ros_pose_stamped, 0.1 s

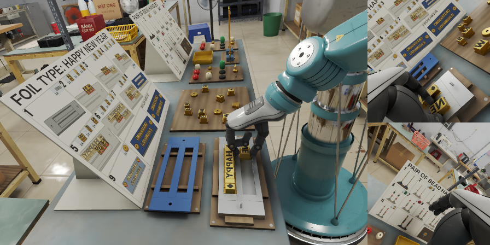R 464 -89 320, 0 0 -100, 100 0 0, 96, tips 15 -12 123, 21 106 124, 4 106 125. L 233 434 28, 0 1 -100, -97 -24 -1, 10, tips 15 -29 124, 15 -64 125, 7 -43 71. Base. Camera 170 821 379, 38 -73 -56, -92 -38 -13
right_pose: {position: {x: 0.4639, y: -0.0892, z: 0.3198}, orientation: {x: -0.707, y: -0.707, z: 0.000, w: 0.000}}
right_gripper: {position: 0.0960}
right_thumb: {thumb_x: 0.0150, thumb_y: -0.0119, thumb_z: 0.1231}
right_index: {index_x: 0.0212, index_y: 0.1056, index_z: 0.1243}
right_middle: {middle_x: 0.0040, middle_y: 0.1062, middle_z: 0.1253}
left_pose: {position: {x: 0.2327, y: 0.4345, z: 0.0283}, orientation: {x: -0.789, y: 0.614, z: 0.002, w: 0.005}}
left_gripper: {position: 0.0099}
left_thumb: {thumb_x: 0.0154, thumb_y: -0.0289, thumb_z: 0.1244}
left_index: {index_x: 0.0153, index_y: -0.0643, index_z: 0.1251}
left_middle: {middle_x: 0.0067, middle_y: -0.0432, middle_z: 0.0707}
base: {forward: 0.0000, left: 0.0000, turn_left: 0.000}

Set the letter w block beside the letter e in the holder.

left_pose: {position: {x: 0.2327, y: 0.4345, z: 0.0293}, orientation: {x: -0.789, y: 0.614, z: 0.002, w: 0.005}}
left_gripper: {position: 0.0103}
left_thumb: {thumb_x: 0.0153, thumb_y: -0.0288, thumb_z: 0.1238}
left_index: {index_x: 0.0153, index_y: -0.0651, index_z: 0.1252}
left_middle: {middle_x: 0.0067, middle_y: -0.0437, middle_z: 0.0721}
base: {forward: -0.0002, left: -0.0001, turn_left: 0.000}
